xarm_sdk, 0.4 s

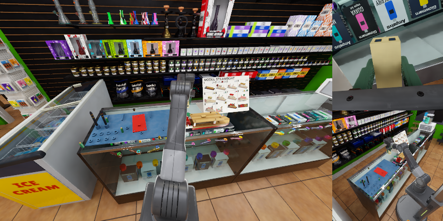R 779 -121 48, -1 0 -100, 6 100 0, 41. Head 4 36. Camera -79 6 579, 81 6 -59, 7 -100 0
arm.set_servo_cartesian([779.4, -120.9, 47.7, 179.8, -0.4, 176.6])
arm.set_gripper_position(316)
head.move(4.0, 36.0)

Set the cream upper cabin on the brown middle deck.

arm.set_servo_cartesian([770.2, -123.8, 70.4, 179.8, -0.2, 169.5])
arm.set_gripper_position(239)
head.move(4.1, 36.0)
